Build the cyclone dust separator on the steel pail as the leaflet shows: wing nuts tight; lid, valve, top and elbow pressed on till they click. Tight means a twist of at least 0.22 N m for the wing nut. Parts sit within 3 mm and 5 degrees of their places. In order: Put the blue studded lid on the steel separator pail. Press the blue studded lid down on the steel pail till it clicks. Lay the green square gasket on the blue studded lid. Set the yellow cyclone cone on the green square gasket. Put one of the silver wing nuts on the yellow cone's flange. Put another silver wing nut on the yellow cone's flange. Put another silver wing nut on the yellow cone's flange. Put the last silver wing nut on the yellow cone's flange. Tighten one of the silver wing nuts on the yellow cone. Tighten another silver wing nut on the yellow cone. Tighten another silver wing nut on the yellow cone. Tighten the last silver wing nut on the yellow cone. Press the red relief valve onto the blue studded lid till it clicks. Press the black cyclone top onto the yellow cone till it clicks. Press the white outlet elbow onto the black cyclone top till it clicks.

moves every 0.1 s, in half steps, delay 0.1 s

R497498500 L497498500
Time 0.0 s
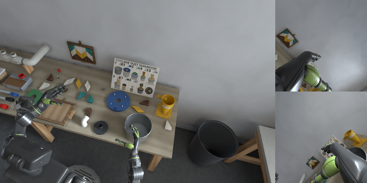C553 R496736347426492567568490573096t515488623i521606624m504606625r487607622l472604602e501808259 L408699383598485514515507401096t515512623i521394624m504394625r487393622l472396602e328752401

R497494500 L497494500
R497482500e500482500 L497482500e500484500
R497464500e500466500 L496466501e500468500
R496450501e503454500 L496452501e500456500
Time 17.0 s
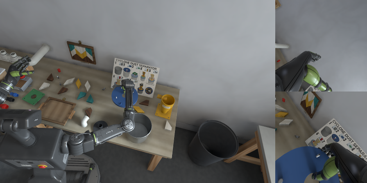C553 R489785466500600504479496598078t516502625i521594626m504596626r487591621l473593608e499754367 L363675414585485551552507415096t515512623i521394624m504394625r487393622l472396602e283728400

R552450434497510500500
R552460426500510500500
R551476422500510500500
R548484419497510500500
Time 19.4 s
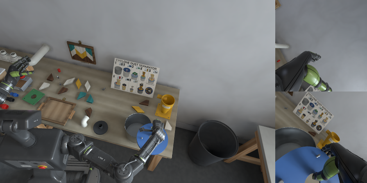C553 R546782375500600504516496599078t514502625i521594626m504596625r488592622l473593608e497726291 L363675414585485551552507415096t515512623i521394624m504394625r487393622l472396602e282728400

hold
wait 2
Rt502537496r501495500
R497496502
hold
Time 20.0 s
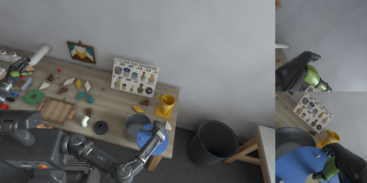C553 R546782374501600503516497599078t514502625i521594626m504596625r487592622l473593608e497726291 L363675414585485551552507415096t515512623i521394624m504394625r487393622l472396602e282728400

hold
hold
R489498511
R479500525
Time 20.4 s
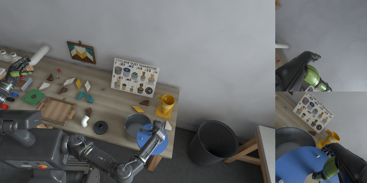C553 R546782375501600503516497599078t515502625i521594626m504596625r488592622l473593608e497726291 L363675414585485551552507415096t515512623i521394624m504394625r487393622l472396602e282728400

R468500538
R463502544497502500500
R460502547
R465502543497500500500
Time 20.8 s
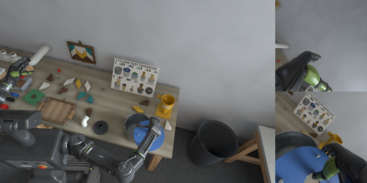C553 R540784383501600503517497599078t515502625i521594626m504596625r488592622l473593608e498724293 L363675414585485551552507415096t515512623i521394624m504394625r487393622l472396602e282728400

R474500531497500500500
R480498520
R489496509
hold
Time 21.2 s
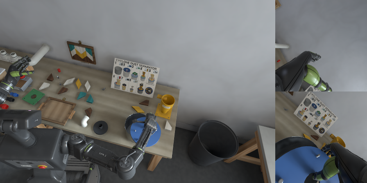C553 R535784389501600502517498599078t515502625i521594626m504596625r488592622l473593608e499722297 L363675414585485551552507415096t515512623i521394624m504394625r487393622l472396602e282728400

hold
R497496500
R496496501
R489496509
R484494518
R474496528
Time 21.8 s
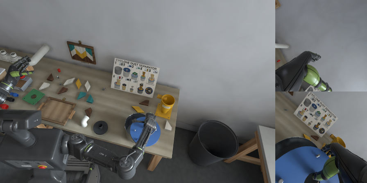C553 R534785390501600502517498599078t515502625i521594626m504596625r488592622l473593608e499722298 L363675414585485551552507415096t515512623i521394624m504394625r487393622l472396602e282728400

R466496537498498501500
R461496544
R462494545499498498500
R465500540
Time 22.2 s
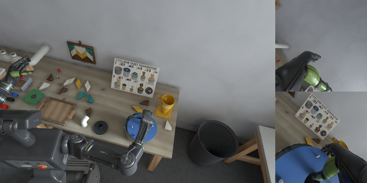C553 R528785397501600501516498599078t515502625i521594626m504596625r488592622l473593608e501721302 L363675414585485551552507415096t515512623i521394624m504394625r487393622l472396602e282728400

R472506529500498500500
R482512516
R494510505
R497506500
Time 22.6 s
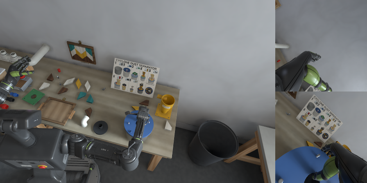C553 R523787404501600502515498599078t515502625i521594626m504596625r488592622l473593608e503721307 L363675414585485551552507415096t515512623i521394624m504394625r487393622l472396602e282728400

hold
hold
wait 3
R499494496
hold
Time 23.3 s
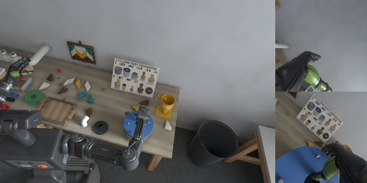C553 R523788404501600502515498599078t515502625i521594626m504596625r488592622l473593608e503722307 L363675414585485551552507415096t515512623i521394624m504394625r487393622l472396602e282728400

hold
hold
R496498498
R494498499
R497500500
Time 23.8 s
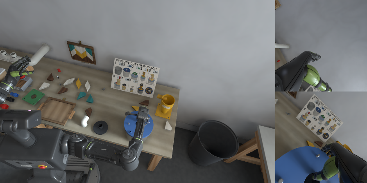C553 R523788404501600502515498599078t515502625i521594626m504596625r488592622l473593608e503722307 L363675414585485551552507415096t515512623i521394624m504394625r487393622l472396602e282728400

R497500500t501536496i499478500m499489500r501495500
R497502500
R497502500
R499504498
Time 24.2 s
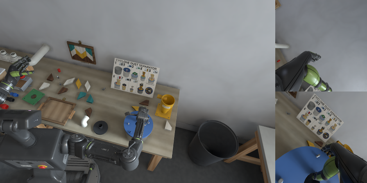C553 R522789404501600502515498599078t516502625i521594626m504596625r488592622l473593608e503722307 L363675414585485551552507415096t515512623i521394624m504394625r487393622l472396602e282728400

R498504497
R496504498
R497504500
hold
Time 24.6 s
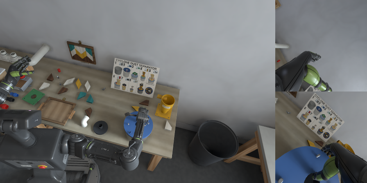C553 R522791404501600502515498599078t516502625i521594626m503596625r488592622l473593608e503722307 L363675414585485551552507415096t515512623i521394624m504394625r487393622l472396602e282728400

hold
hold
R498496497t500519500i500489501m500494500r501497500
Rt501500500i500499500m500499500r500499500
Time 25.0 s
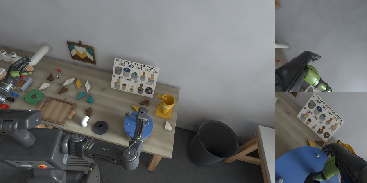C553 R522792404501600502515498599078t516502625i521594626m503596625r488592622l473593608e503722308 L363675414585485551552507415096t515512623i521394624m504394625r487393622l472396602e282728400

Rt500498500i500502500m500502500r500502500l500502499
Rt500497500i500504500m500504500r500505500l500504498
Rt499491499i500509499m500510500r500515500l500511495
Rt499490498i500508499m500509500l500510495
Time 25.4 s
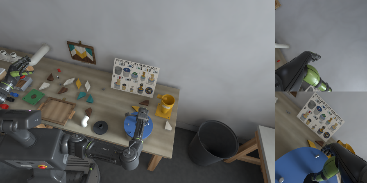C553 R522791404501600502515498599086t516498625i521599625m503599625r488596622l473596606e503722308 L363675414585485551552507415096t515512623i521394624m504394625r487393622l472396602e282728400

Rm500505500
Rt500496499
Rl499501500
hold
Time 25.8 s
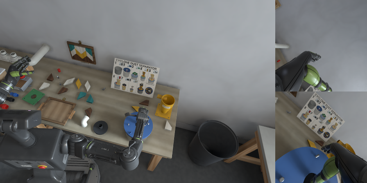C553 R522791404501600501515498599096t515488623i521606624m503606625r487607622l472604602e503722308 L363675414585485551552507415096t515512623i521394624m504394625r487393622l472396602e282728400

R497498500
hold
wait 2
R499490498
R499476498
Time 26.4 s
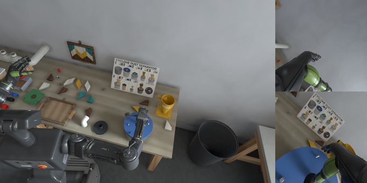C553 R522791404501600501515499599096t515488623i521606624m503606625r487607622l472603603e503722308 L363675414585485551552507415096t515512623i521394624m504394625r487393622l472396602e282728400

R498458497498500501500t500503501i500498501m501499500r500498500l500501500
R495442491t500509502i500496501m501497500
R492448471498500501500t500510501i500490501m500489500r500490500l501492504
R486474440t500506500i500494500m500489500r500489500
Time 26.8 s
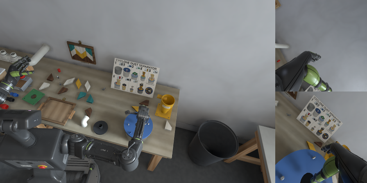C553 R522782402500600501515499599094t515494625i521602625m504604625r487605622l472603603e502721306 L363675414585485551552507415096t515512623i521394624m504394625r487393622l472396602e282728400

R484502428t500509500i500489500m500488500r500489500l500494503
R488518436t500505500i500498500m500499500l500496502
R492526461t500518501i500491501m500497500r500495500l500495502
R496526485t500503500i500498500
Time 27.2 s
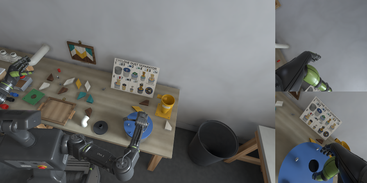C553 R520783389500600501515499599074t515503625i521592626m504593625r488592622l472595607e497717295 L362675414585485551552507415096t515512623i521394624m504394625r487393622l472396602e282728400

R499520498t500514500i500491500m500493500l500497501
Rt500495499i500500499m500497500r500499500
Rt500507499i500496500m500497500
Rt500492499i500503500m500501500
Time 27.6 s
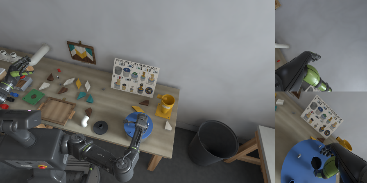C553 R520787388500600500515500599061t515511625i521586625m504588625r488589622l472591609e496718294 L363675414585485551552507415096t515512623i521394624m504394625r487393622l472396602e283728400

hold
R497500500m500501500
R497506500
R497512500
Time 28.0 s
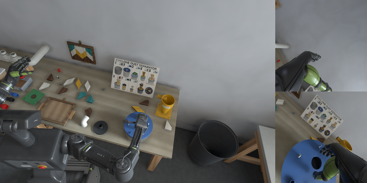C553 R520787388500600500515500599067t515506624i521588626m504589625r488589622l472591609e496718294 L363675414585485551552507415096t515512623i521394624m504394625r487393622l472396602e282728400

R497512500
R498512501
R500512500
R499514498
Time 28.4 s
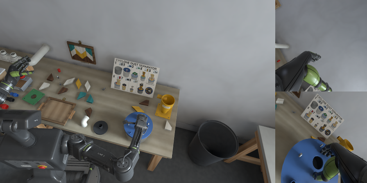C553 R519790388500600501515500599069t515505624i521588626m504589625r488589622l472591609e497718295 L363675414585485551552507415096t515512623i521394624m504394625r487393622l472396602e282728400

R499518498
R499522498t500501501
R499522498500500500500
R498524497
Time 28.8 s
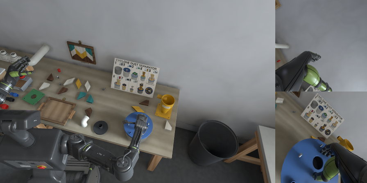C553 R519790388500600500515500599069t515504624i521588626m504589625r488589622l472591609e497718295 L362675414585485551552507415096t515512623i521394624m504394625r487393622l472396602e283728400

R499524496
Rt500502501
Rm500499500
hold
R500516497
R500500497
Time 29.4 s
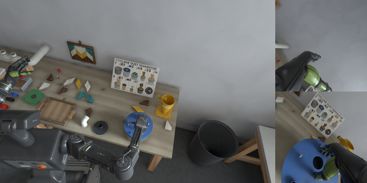C553 R519790388500600499516501599068t515505625i521588626m504589625r488589622l472591609e497718296 L362675414585485551552507415096t515512623i521394624m504394625r487393622l472396602e283728400

R500478497t501505500i500498500m500498500
R500452497t501509500i500495500m500497500
R498442497504500499500t501514499i500493500m500496500
R493454498t500495500i500502500m500501500
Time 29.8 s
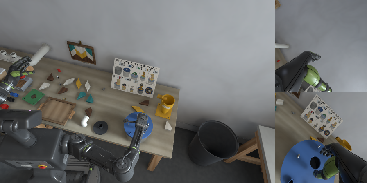C553 R520784388500600500515500599058t516513625i521585626m504587625r488589622l472591609e496718294 L363675414585485551552507415096t515512623i521394624m504394625r487393622l472396602e283728400

R494472499i500505500
Rt499490500
R500496500
hold
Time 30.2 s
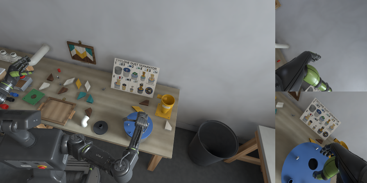C553 R520779388500600501515499599067t515506625i521588626m504588625r488589622l472591609e495717292 L363675414585485551552507415096t515512623i521394624m504394625r487393622l472396602e282728400

hold
hold
hold
R497498502
hold
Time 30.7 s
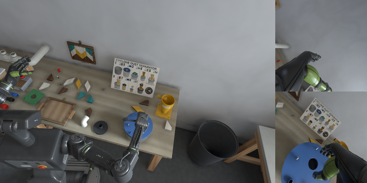C553 R520779388500600501515499599067t515506625i521588626m504588625r488589622l472591609e495717292 L363675414585485551552507415096t515512623i521394624m504394625r487393622l472396602e282728400

hold
hold
L494504505495498507500t500499500r500503500l500502501
L490510510490494513500t500493502i500504501m500502500r500506500l500504502
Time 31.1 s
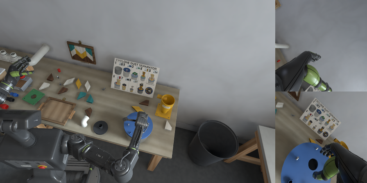C553 R520779388500600501515499599067t515506625i521588626m504588625r488589622l472591609e495717293 L363675414585485551552507415096t515512623i521394624m504394625r487393622l472396602e283728400

L487514516484490518500t500496501m500505500r500504500l500502501
L485520520477488523500t500493501i500507501m500511500r500505500l500505503
L483524521477488526500i500506500m500505500r500505500e493466485
L483526521478488527500t500496500i500505500m500505500r500505500l500506503e479458473
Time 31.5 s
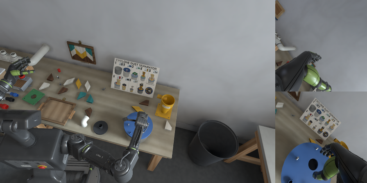C553 R519779388500600501515499599067t515506625i521588626m504588625r488589622l472591609e495717293 L361679418582502557557505418091t515506625i521400626m504400625r488399622l472399604e282724399

L480526523475488527500t500497500i500504500m500505500r500505500l500503501e473452465
L477530523475488527500t500491500i500505500m500510500r500505500l501504501e473452463
L476534524477488526500t500496500m500505500r500505500l501505502e474458464
L473540527475486527500t500492500i500504500m500505500r500505500l500506501e478462466
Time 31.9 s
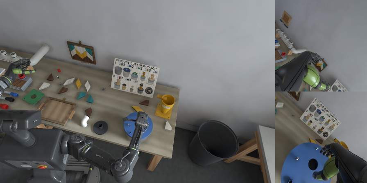C553 R519779388500600501515499599067t515506625i521588626m504588625r488589622l472591609e495717293 L357686423574529561563503422077t515499625i521407626m504408625r488406622l473408608e277715392

L469548529474488525500t500497500i500505500m500505500r500505500e480470468
R498498501 L464554531476488524500t500497500m500505500r500505500l499503500e478480469
L458564533476488521500t500497500i500504500m500505500r500505500e477496477
L452574533476490519500i500505500m500503500r500505500l500501500e478504479
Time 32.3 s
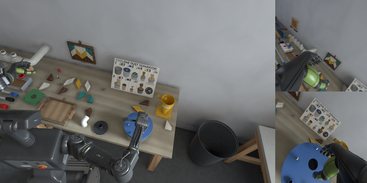C553 R520779388500600501515499599067t515506625i521588626m504588625r488589622l472591609e495717293 L350697429560553560570503428065t515493625i521413625m504415625r488413622l473414609e272709385

L445580533478490517500t500497500r500503500e470518481
L442584533481492515500i500501500m500501500e469532486
L444584532481492512500t500488499i500505500m500504500e471540492
L444584532481492512500t500497500i500502500m500501500e473540491
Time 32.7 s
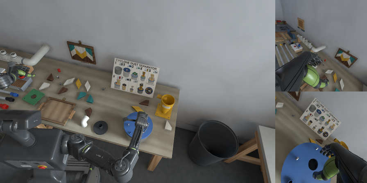C553 R519779388500600501515499599067t515506625i521588626m504588625r488589622l472591609e495717293 L339715436548569554574501433058t515490625i521417625m504418625r488417622l472415609e265713381

L442584530481492512500t500502500i500499500m500499500e473538488
L442584530483492511500i500498500e476538489
L441586531483492511500t500503500e479536489
L442586533483492511500
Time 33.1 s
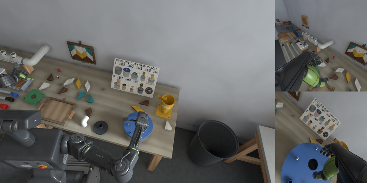C553 R520779388500600501515499599067t515506625i521588626m504588625r488589622l472591609e495717293 L327734442539579547578498438055t515488625i521418626m504418625r488417622l472415609e260721379

L444584532483494511500
L442584530481494512500
L442586530481492512500
L441586531483492511500
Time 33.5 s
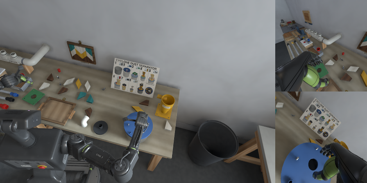C553 R519779388500600501515499599067t515506625i521588626m504588625r488589622l472591609e495717293 L314753449530588537581497442056t515489625i521418626m504418625r488417622l472415609e257729377

L442586533483492511500e501520504
L442586533483492514500e505522509
L444586532484492512500e508528514
L444588529483492511500
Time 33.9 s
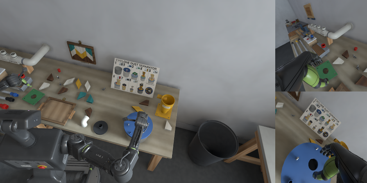C553 R519779388500600501515499599067t515506625i521588626m504588625r488589622l472591609e495717293 L302772456520594526585497447056t515489625i521418626m504418625r488417622l472415609e256734378

L442586530483492511500
L444584532483492511500
L444586532484492512500
L444584532484494512500
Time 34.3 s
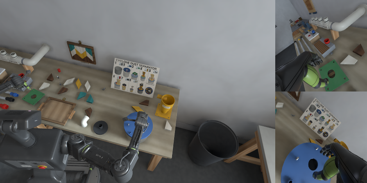C553 R519779388500600501515499599067t515506625i521588626m504588625r488589622l472591609e495718293 L290791462511598514588497452056t515489625i521418626m504418625r488417622l472415609e259741382

L447580529483494511500
L454568526487494510500e528522526
L468550518491496507500e523514520
L479530512495496504500e516508513
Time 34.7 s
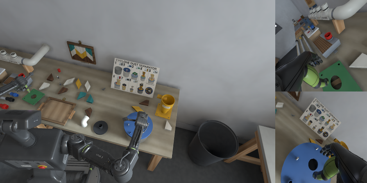C553 R519779388500600501515499599067t515506625i521588626m504588625r488589622l472591609e495717293 L278809468502600502590499456056t515489625i521418626m504418625r488417622l472415609e264747388

L488516504
L497500500501500502500
L499496498
hold
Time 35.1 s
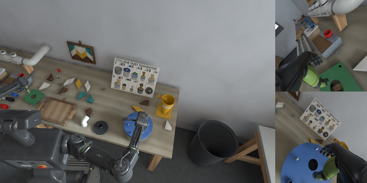C553 R519779388500600501515499599067t515506625i521588626m504588625r488589622l472591609e495717293 L275813470500600500591500457056t515489625i521418626m504418625r488417622l472415609e267748390

hold
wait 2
L498498497
hold
hold
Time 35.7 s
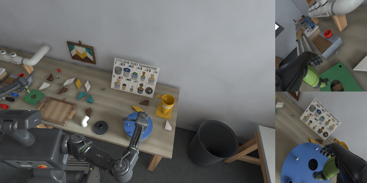C553 R519779388500600501515499599067t515506625i521588626m504588625r488589622l472591609e495717293 L275813470500600500590500457056t515489625i521418626m504418625r488417622l472415609e266748390

hold
L509512498
L516528498500502500500
L517546499
L510554500
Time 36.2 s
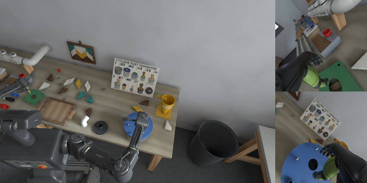C553 R519779388500600501515499599067t515506625i521588626m504588625r488589622l472591609e495717293 L277816469500600500590500457056t515489625i521418626m504418625r488417622l472415609e267749390

L504548499
L499534498
L499516498
hold
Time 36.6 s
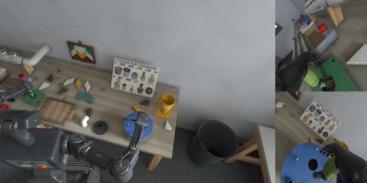C553 R519779388500600501515499599067t515506625i521588626m504588625r488589622l472591609e495717293 L279826470500600500590500457056t515489625i521418626m504418625r488417622l472415609e270754391

hold
Lt500494500i500506500m500506500r500506500l500505500
Lt500488500i500512500m500512500r500512500l500512500
Lt500488500i500512500m500512500r500512500l500511500
